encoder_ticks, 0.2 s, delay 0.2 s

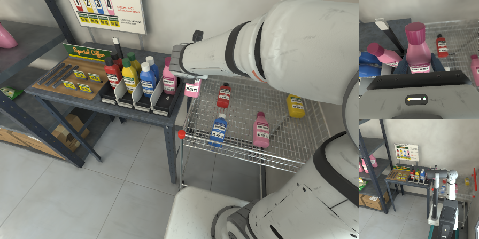R joints -42 1 123 -62 34 89, 501 250 1038, 74 0 -67, 0 -100 0, 58. Torso joints 389. Base. Camera -5 170 1413, 59 16 -79, 27 -96 0
1569,2055,3442,1343,2437,3057,58,389,0,0,2048

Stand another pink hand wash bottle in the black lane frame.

1415,2089,3465,1042,2598,3411,48,389,0,0,2048
